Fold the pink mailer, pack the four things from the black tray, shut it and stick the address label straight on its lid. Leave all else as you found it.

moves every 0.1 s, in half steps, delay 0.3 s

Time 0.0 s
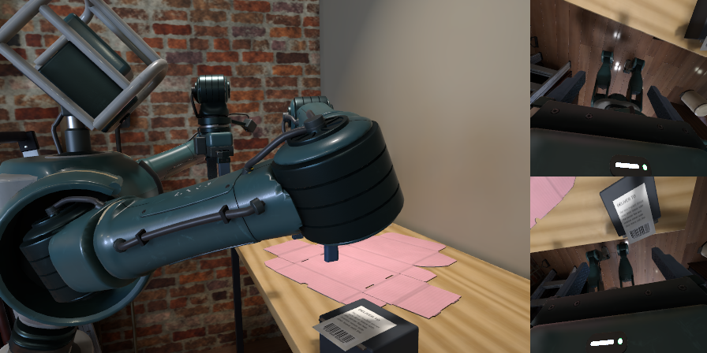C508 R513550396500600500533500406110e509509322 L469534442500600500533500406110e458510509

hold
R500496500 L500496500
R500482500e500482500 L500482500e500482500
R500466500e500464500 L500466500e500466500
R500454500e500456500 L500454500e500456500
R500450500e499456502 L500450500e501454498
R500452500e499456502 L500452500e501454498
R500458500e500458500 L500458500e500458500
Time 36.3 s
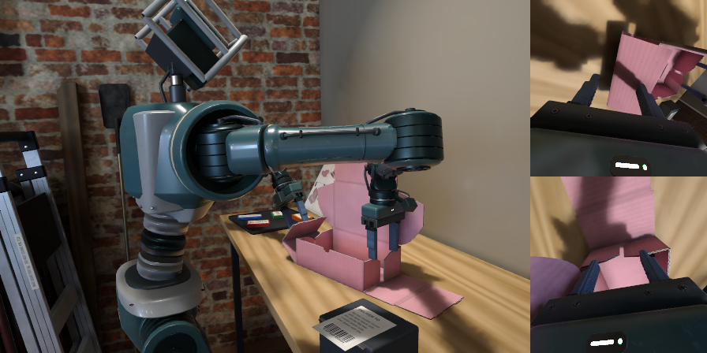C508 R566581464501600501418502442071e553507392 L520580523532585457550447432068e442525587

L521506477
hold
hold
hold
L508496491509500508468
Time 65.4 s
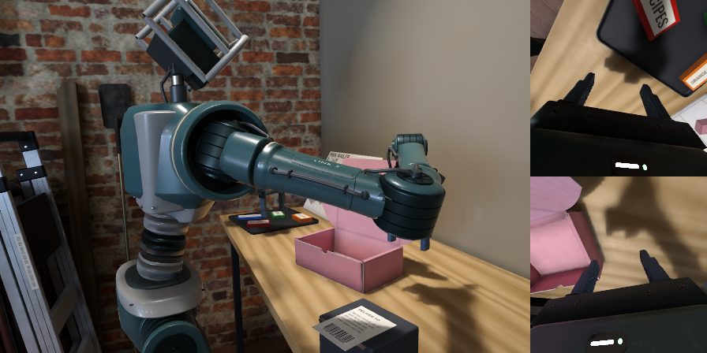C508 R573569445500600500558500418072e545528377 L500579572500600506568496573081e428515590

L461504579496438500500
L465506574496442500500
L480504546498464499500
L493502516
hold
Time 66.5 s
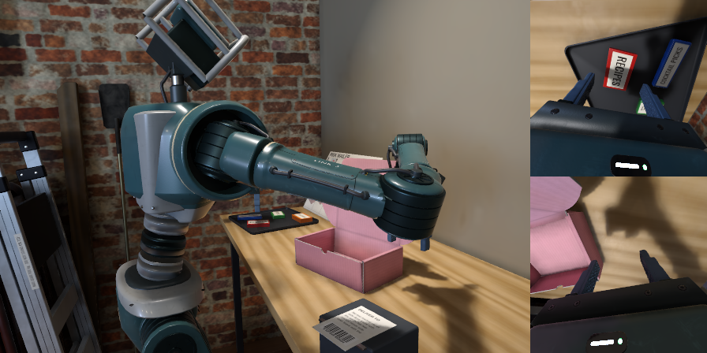C508 R573569445500600499558500418072e545528377 L486581600500600500498500600081e413514589

hold
hold
L501530503
L501556503e514508502
L500560500e513508501
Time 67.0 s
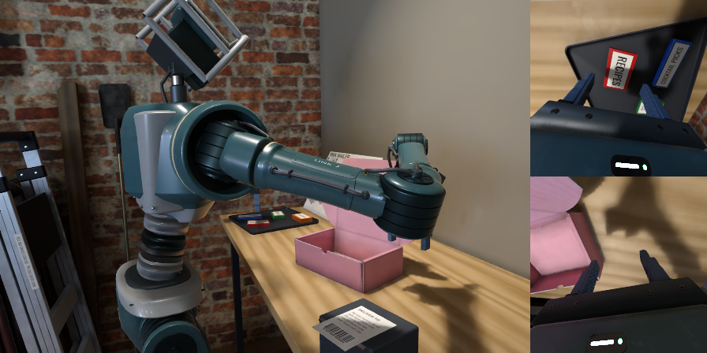C508 R573568445500600499558500418072e545528377 L486581600500600500498500600081e413514589

Re497508501 L498546499e507506503
L498542499
L501536503
L499524502
hold
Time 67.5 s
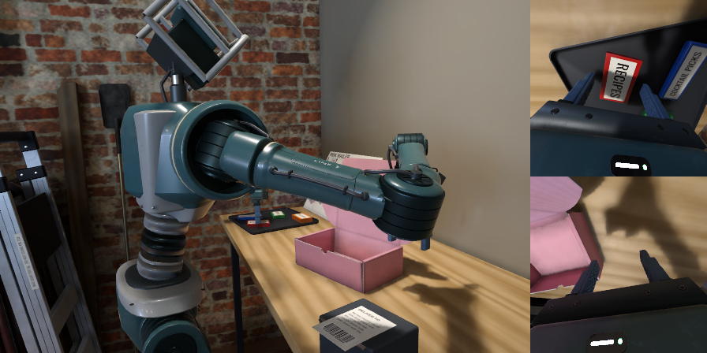C508 R573569445500600499558500418072e545529377 L486594600499600500498500600081e415516589

hold
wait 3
L501498498
hold
hold
hold
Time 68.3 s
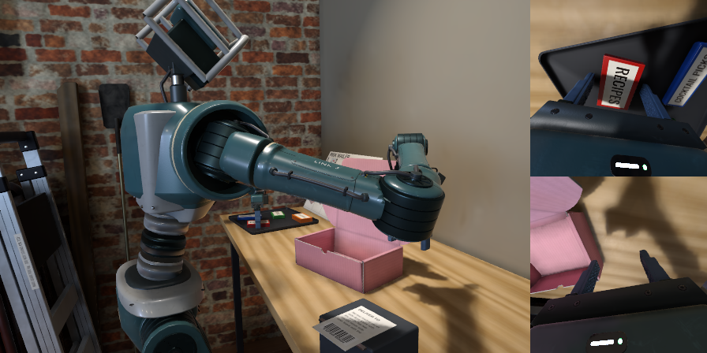C508 R573568445500600499558500418072e545529378 L486598600500600500498500600081e416517589

L500500500500500500460
L500500500500500500460
L500500500500500500460
L500500500500500500460
L500500500500500500460
L500500500500500500490
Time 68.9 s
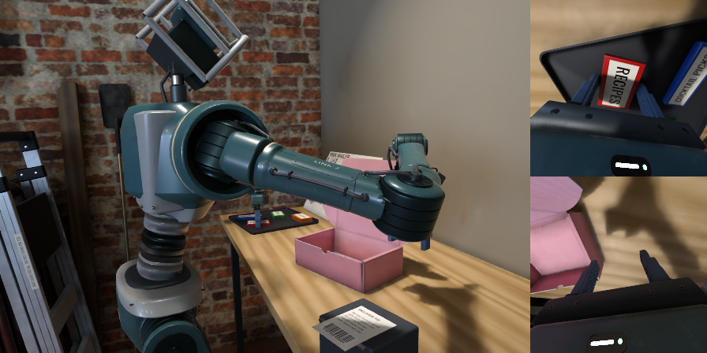C508 R573568445500600499558500418072e545529378 L486598600500600500498500600062e416517589

L500492500500500500490
L500476500500500500490
L500452500
L499434502
L499442502
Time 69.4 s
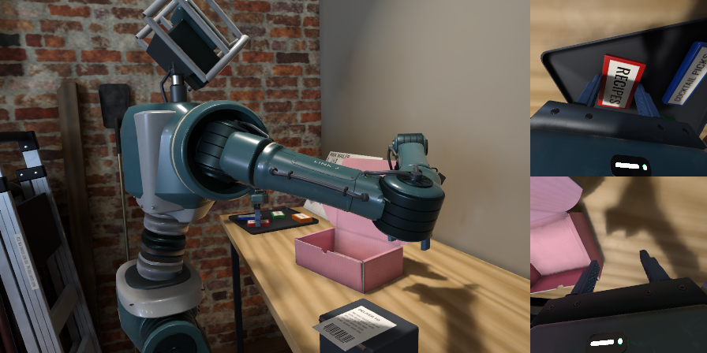C508 R573568445500600499558500418072e545529378 L486596600500600500498500600057e416517589

L500472500
hold
hold
L505482454500528500500
L510462408500556500500
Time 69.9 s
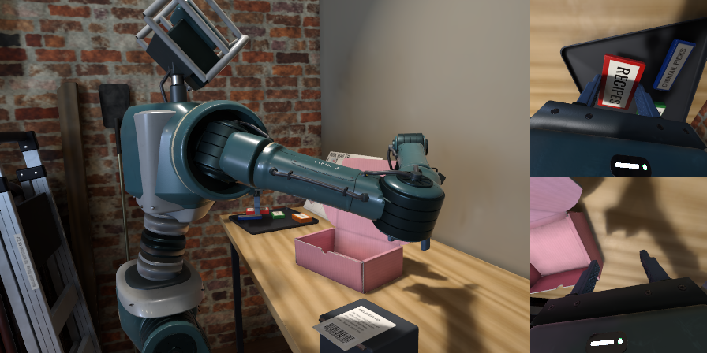C508 R573568445500600499558500418072e545529378 L486585600500600500498500600057e413514589

L514452395500564500500
L516450394498566499500
L518450394497566501500
L516450394499566502500e543492506
L519450393500566500500e557486505
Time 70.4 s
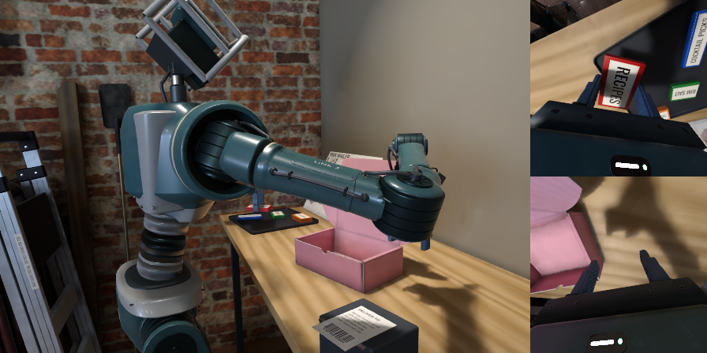C508 R573568445500600499558500418072e545529378 L488577582500600500536500593057e413513589

L524452395500566500500
L532458398499566502500
R500500500 L537470405497564501500
L547482409498564499500
L558492408500566500500
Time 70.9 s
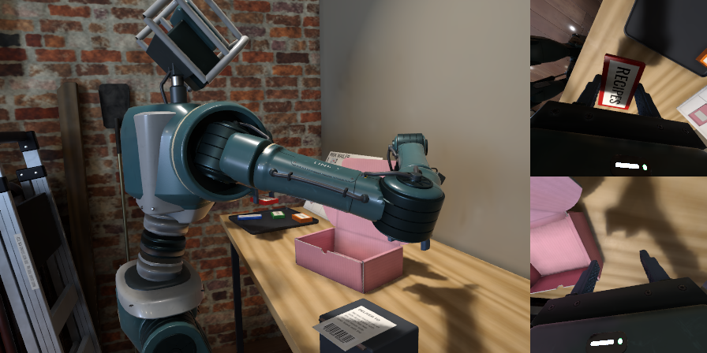C508 R573568445500600499558500418072e545529378 L493563553500600501584500554057e426511591

L566508409500566500500
L571520413498564499500
L576524416498564499500e605508446
L581522420498564499500e596504440
L585524421499564497500
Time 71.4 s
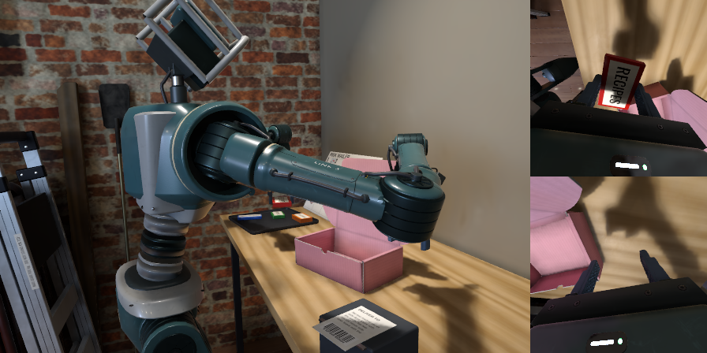C508 R573568445500600499558500418072e545529378 L508561528499600501600501494057e456511585

L587528420499564497500
L586530418501564498500
L581534420501560498500
L557556444499542497500
L532584472499522497500
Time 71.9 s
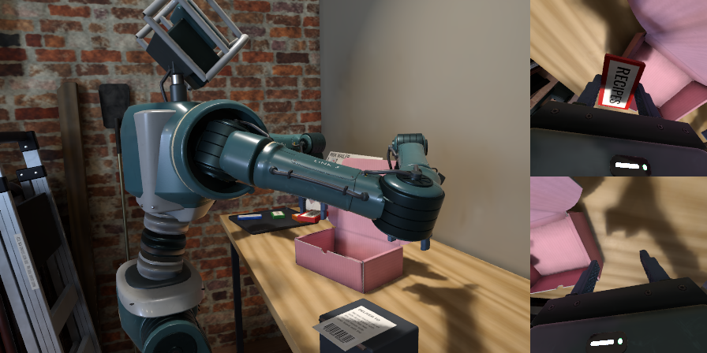C508 R573568445500600499558500418072e545529378 L531568506499600500578501437057e482513567

L514600493
L506602501
L501580503
L498550504500500500500
L498524504
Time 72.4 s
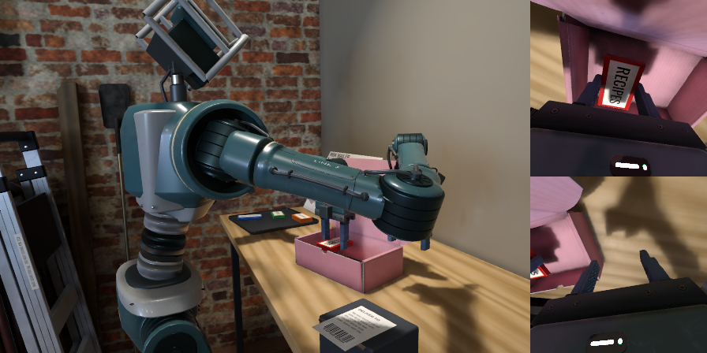C508 R573568445500600499558500418072e545529378 L542588495500600500558501418057e493522551

hold
hold
hold
L500500500500500500516
hold
hold
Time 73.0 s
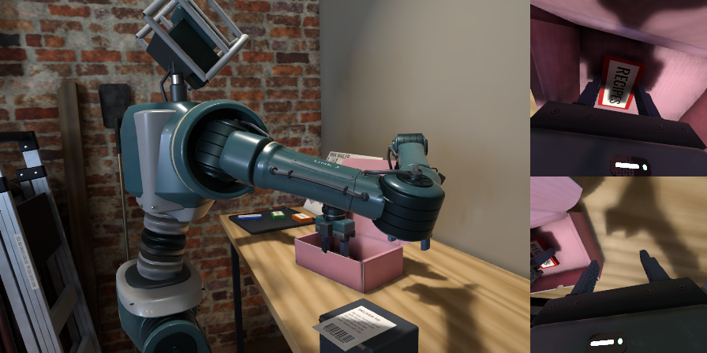C508 R573568445500600499558500418072e545529378 L542598496500600500558500418057e492528549

hold
L502472501
L503422497
L498392504500496500500
L486392518500492500500
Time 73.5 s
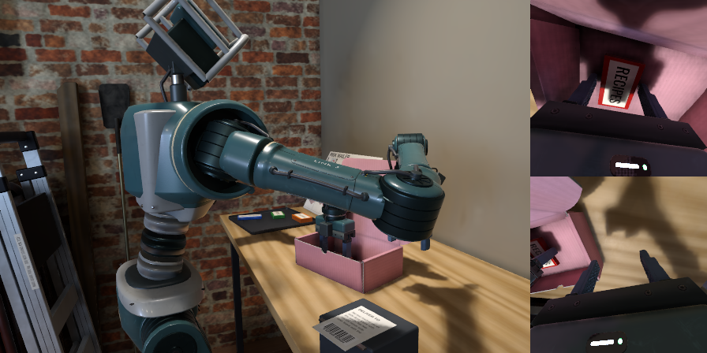C508 R573568445500600499558500418072e545529377 L542598496500600500558500418073e492528549

L465420539500478500500
L442466566499458502500
L429496587499444502500
L421508594499442502500
L419508595502442501500
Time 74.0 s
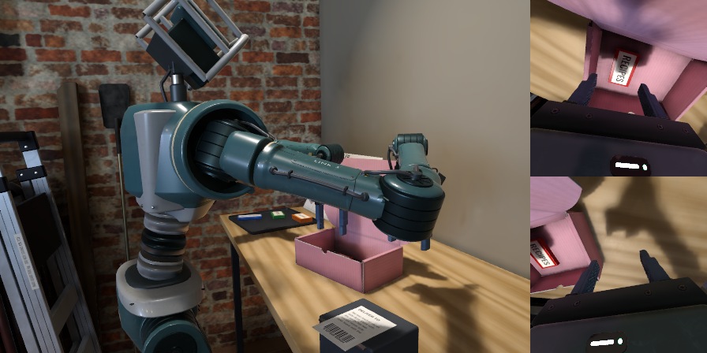C508 R573568445500600500558500418072e545529377 L539574500500600500564500423073e490516557

L421506596502442501500
L418506597499442502500
L416506596499442502500
L421508596499442502500
L430512596499442502500
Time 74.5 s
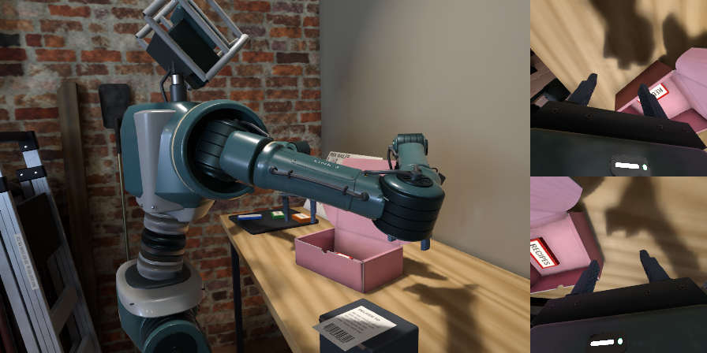C508 R573568445500600500558500418072e545529377 L518574524501600500594500467073e467516579

L433514602501440503500
L437512608502440501500
L446508607500440500500
L454508611500438500500
L463508613502438501500
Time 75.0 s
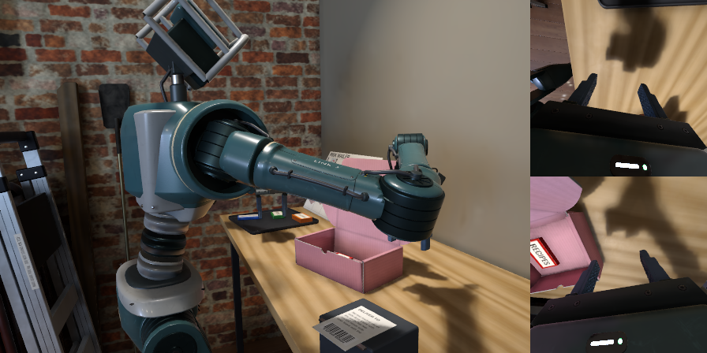C508 R573568445500600500558500418072e545529377 L497576551500600500597500522073e434516590

L472506612501438503500
L478504615499438502500
L477504617500436500500
L476504614503438499500
L475506616502438501500
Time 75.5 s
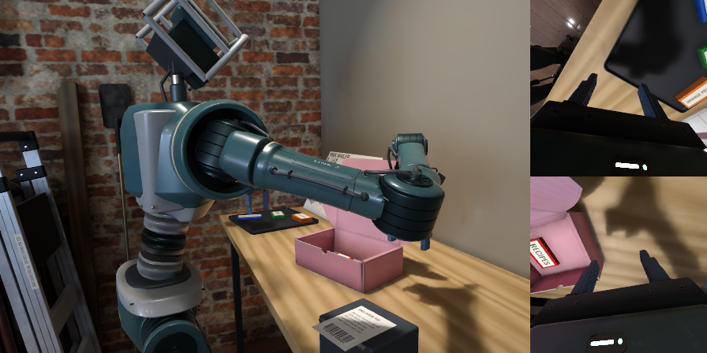C508 R573568445500600500558500418072e545529377 L486578581500600499569501573073e412513589

L474508618502436501500
L477508621502436501500e519496506
L485504594503452499500e524500504
L495498546503478499500e512500503
L499500508
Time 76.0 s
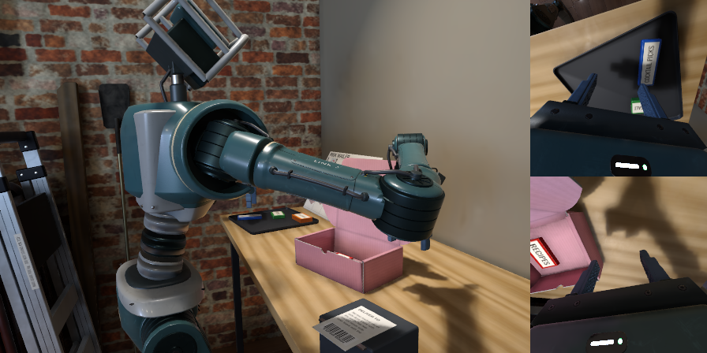C508 R573568445500600500558500418072e545529377 L479580613500600499514501599073e410513589

hold
hold
L500502500500500500500
L500506500500500500487
L500528500
